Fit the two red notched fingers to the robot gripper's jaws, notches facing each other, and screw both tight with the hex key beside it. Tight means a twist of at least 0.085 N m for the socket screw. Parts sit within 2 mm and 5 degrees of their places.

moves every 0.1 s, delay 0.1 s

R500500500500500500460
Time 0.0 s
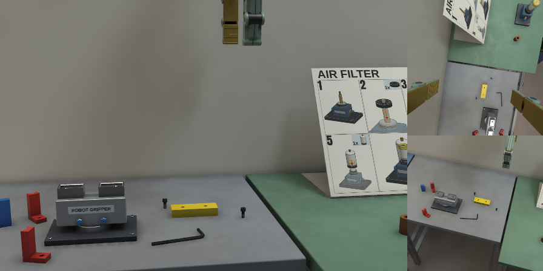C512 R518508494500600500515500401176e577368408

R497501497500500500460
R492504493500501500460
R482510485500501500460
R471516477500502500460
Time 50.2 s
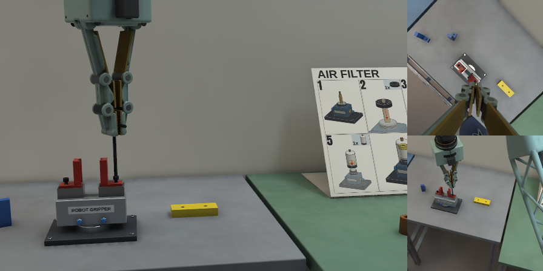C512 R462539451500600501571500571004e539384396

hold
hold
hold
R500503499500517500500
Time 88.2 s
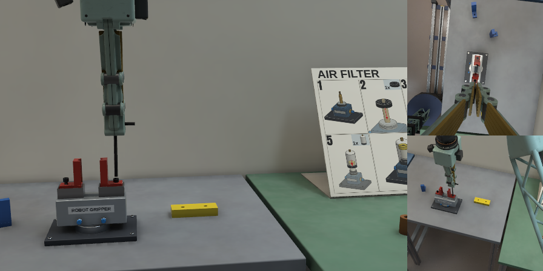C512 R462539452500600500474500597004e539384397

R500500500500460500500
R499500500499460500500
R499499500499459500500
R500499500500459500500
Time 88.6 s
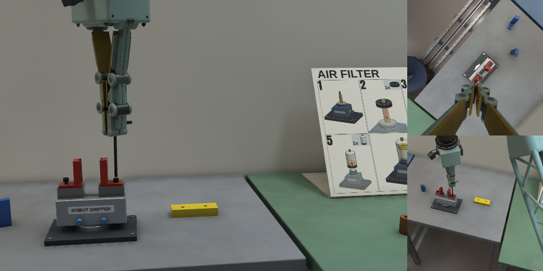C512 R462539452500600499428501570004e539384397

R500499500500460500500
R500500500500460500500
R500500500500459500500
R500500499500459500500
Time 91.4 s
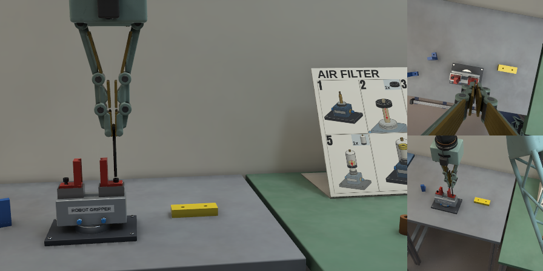C512 R462539451500600501599500517004e539384396

R500501500
R500503500
R500504500
R500504500
hold
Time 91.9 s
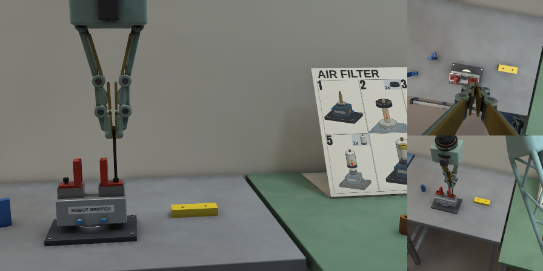C512 R462540451500600500599500517004e538384397

hold
hold
R499500501500517500500
R499500501500534500500
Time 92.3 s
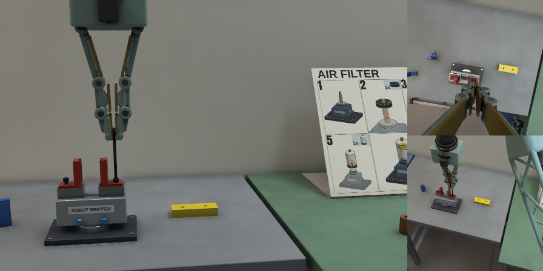C512 R462540451500600500599500517004e538385397

R499500501501540500500
R500501500501539500500
R500501499501539500500
R500501500501540501500
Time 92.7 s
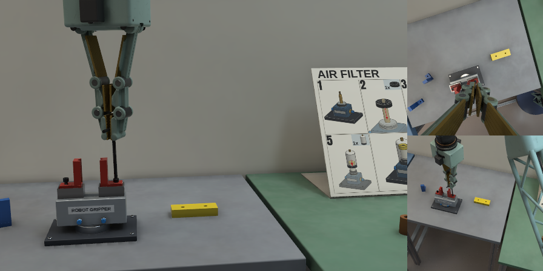C512 R461540451501600500593500463004e538385397

R500501500500540500500
R500501501499540500500
R500501501500539500500
R500501500501539500500
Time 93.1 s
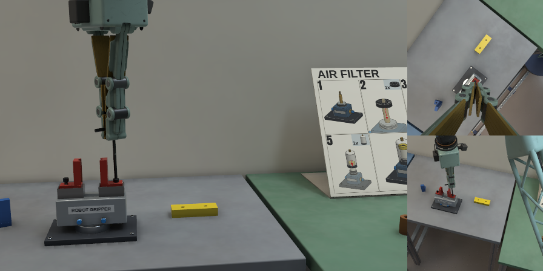C512 R461541452501600500555500416004e538385397

R500501500501540500500
R500501500500540500500
R499501501500539501500
R499501501500539500500
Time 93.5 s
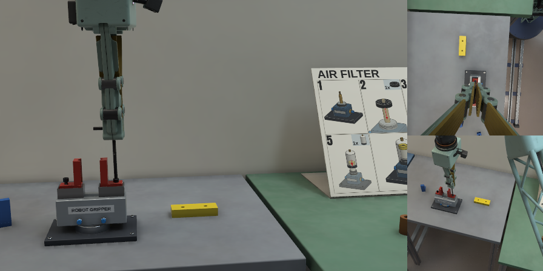C512 R462541452501600501497501400004e538385397

R499501501500540500500
R499501501500540501500
R500501500501540501500
R501501500501540500500
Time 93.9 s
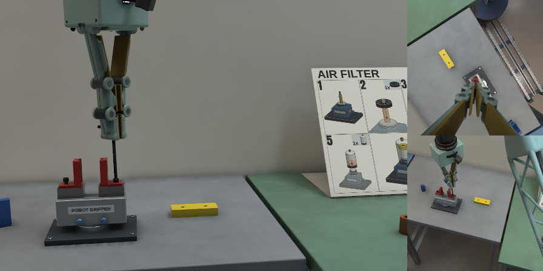C512 R461541452501600500435500424004e538385397

R501501500501539500500
R501501501500539500500
R500501501500540500500
R500501500500540500500
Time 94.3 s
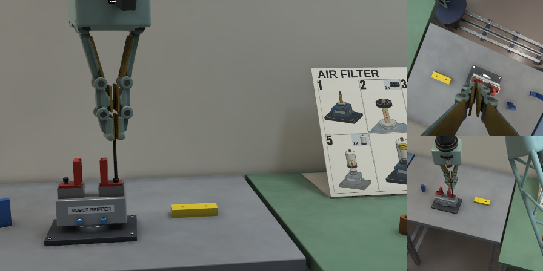C512 R462541452501600500405501468004e538385397

R500501500501539500500
R500501500500539500500
R500501500500540500500
R500501500500540500500
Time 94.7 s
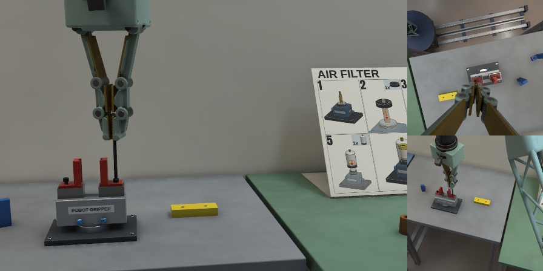C512 R462541452501600499406501534004e538385397

R500501500500539501500
R500501500500536501500
R501501500500533501500
R500501500500529500500
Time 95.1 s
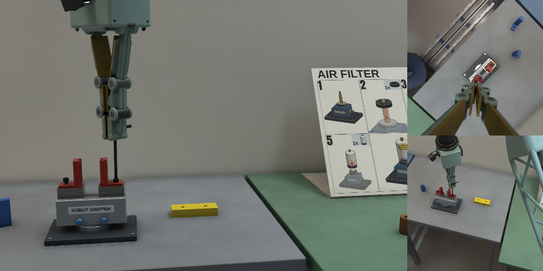C512 R462541452500600499440501580004e538385397

R500501500500526500500
R500501501500526500500
R500501501500526500500
R500501500500526500500
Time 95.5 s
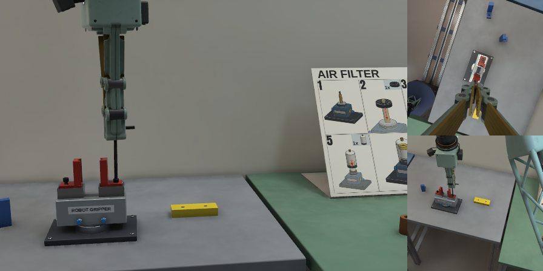C512 R462541452500600499472501596004e538385397

R499501500501526500500
R500501500501525500500
R500501500500525500500
R500500500500526501500
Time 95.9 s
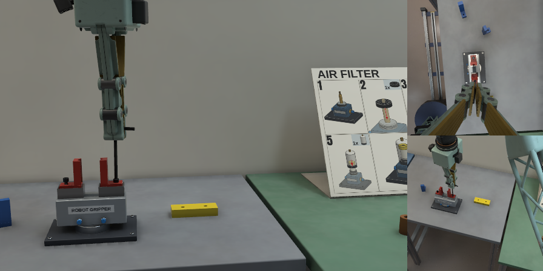C512 R462541452500600500511500599004e538385397

R500500500501524501500
R499500500501515500500
hold
hold
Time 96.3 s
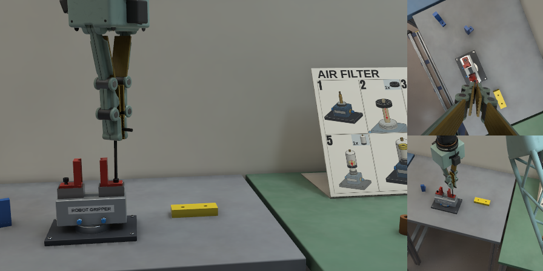C512 R462541451500600500542500591004e538385397

hold
R501497500500496501500
R501494500500490501500
R500493500500478500500
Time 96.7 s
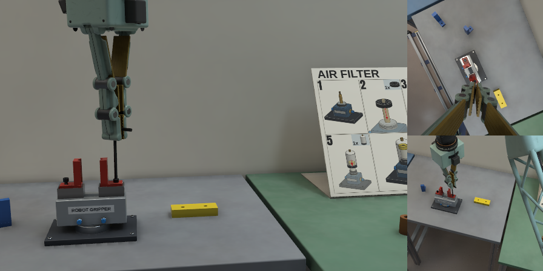C512 R462541451500600500540500591004e538385397

R500496500500466500500
R499500500500461499500
R500500500500460500500
R499500501500460500500
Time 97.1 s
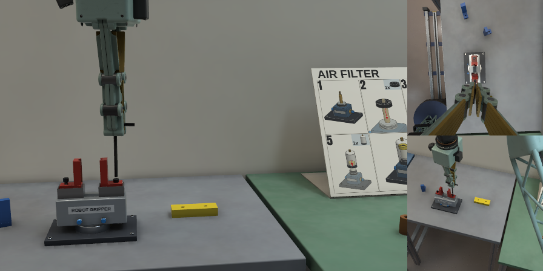C512 R462539451500600499489501599004e539384397

R500500501500460500500
R500500500500461500500
R500499500500461500500
R500499501500460500500
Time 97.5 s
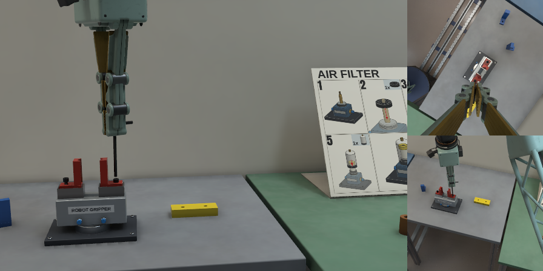C512 R462539452500600500440501580004e539384397

R500500501500460500500
R500501500500460500500
R499501500500460500500
R499501500500460500500
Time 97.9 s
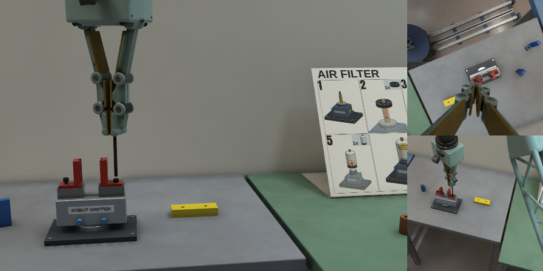C512 R462539452500600500403500523004e539384397

R499501500500465499500
R500500500500480500500
hold
hold
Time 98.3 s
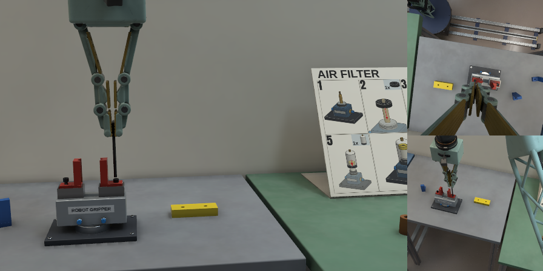C512 R461539452501600500401501483004e538384397

hold
R500501500
R500502499
R501504499
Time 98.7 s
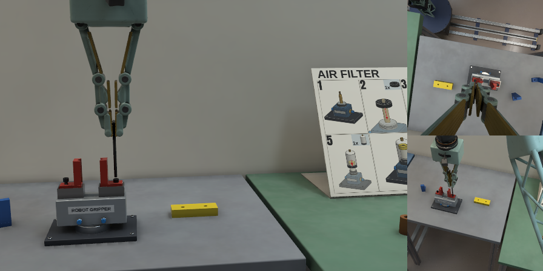C512 R462539452501600500401500483004e539384397

R501504499
R500503500
hold
R500501500
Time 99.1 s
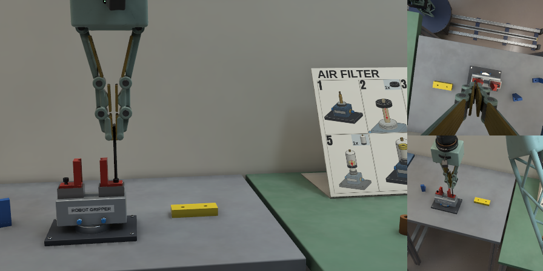C512 R462541452500600500401500483004e538384397

hold
hold
R500500500500511500500
R500500500500522500500
R500500500500526500500
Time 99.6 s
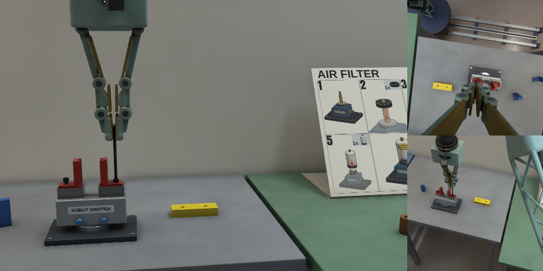C512 R462541452500600500401500490004e538385397

R499500501500525500500
R499500501499519500500
R500500500500500500500
hold
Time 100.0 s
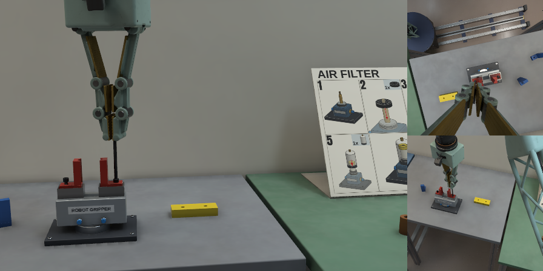C512 R462541452501600499403501524004e538385397

hold
hold
hold
hold
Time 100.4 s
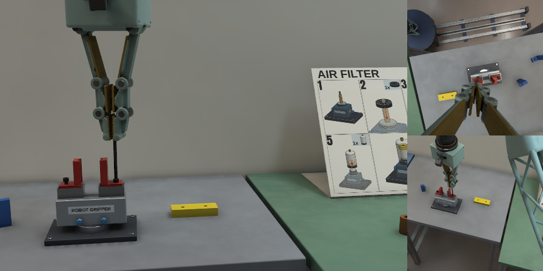C512 R462541452501600500402501518004e538385397

R500496500500501500500
R500492501
R500487501500497500500
R500483500500492500500
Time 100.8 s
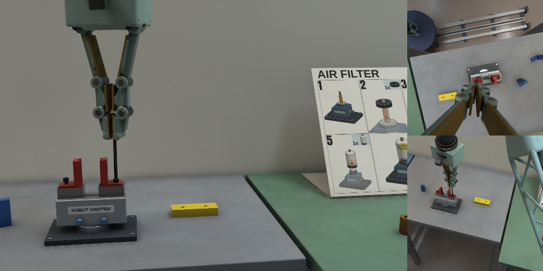C512 R462540452501600500402501519004e538384397

R500484499500480500500
R499488499500468499500
R497488499500462499500
R496489499500460500500
